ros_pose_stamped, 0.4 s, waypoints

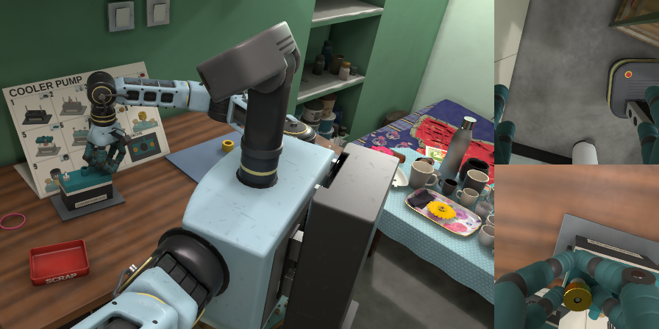R 547 -195 111, 0 -1 -100, 16 99 -1, 0, tips 18 -6 130, 19 4 130, -19 18 130, -19 -17 131. L 338 472 221, 0 0 -100, 0 -100 0, 112, tips 19 66 131, 19 -66 131, -19 -66 131, -19 66 131. Base. Camera -160 576 811, 32 -78 -55, -89 -44 11
right_pose: {position: {x: 0.5467, y: -0.1953, z: 0.1115}, orientation: {x: -0.081, y: -0.997, z: 0.004, w: 0.000}}
right_gripper: {position: 0.0000}
right_thumb: {thumb_x: 0.0182, thumb_y: -0.0065, thumb_z: 0.1297}
right_index: {index_x: 0.0186, index_y: 0.0038, index_z: 0.1303}
right_middle: {middle_x: -0.0186, middle_y: 0.0185, middle_z: 0.1303}
right_ring: {ring_x: -0.0186, ring_y: -0.0172, ring_z: 0.1307}
left_pose: {position: {x: 0.3376, y: 0.4718, z: 0.2205}, orientation: {x: 1.000, y: 0.000, z: -0.001, w: 0.001}}
left_gripper: {position: 0.1117}
left_thumb: {thumb_x: 0.0186, thumb_y: 0.0661, thumb_z: 0.1310}
left_index: {index_x: 0.0186, index_y: -0.0661, index_z: 0.1310}
left_middle: {middle_x: -0.0186, middle_y: -0.0661, middle_z: 0.1310}
left_ring: {ring_x: -0.0186, ring_y: 0.0661, ring_z: 0.1310}
base: {forward: 0.0000, left: 0.0000, turn_left: 0.000}

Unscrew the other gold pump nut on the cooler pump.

right_pose: {position: {x: 0.5459, y: -0.1982, z: 0.1120}, orientation: {x: 0.001, y: -1.000, z: 0.001, w: -0.001}}
right_thumb: {thumb_x: 0.0182, thumb_y: 0.0053, thumb_z: 0.1240}
right_index: {index_x: 0.0186, index_y: -0.0163, index_z: 0.1185}
right_middle: {middle_x: -0.0186, middle_y: -0.0018, middle_z: 0.1218}
right_ring: {ring_x: -0.0186, ring_y: 0.0037, ring_z: 0.1213}
left_pose: {position: {x: 0.3375, y: 0.4718, z: 0.2206}, orientation: {x: 1.000, y: 0.000, z: -0.001, w: 0.001}}
base: {forward: 0.0001, left: 0.0000, turn_left: 0.000}
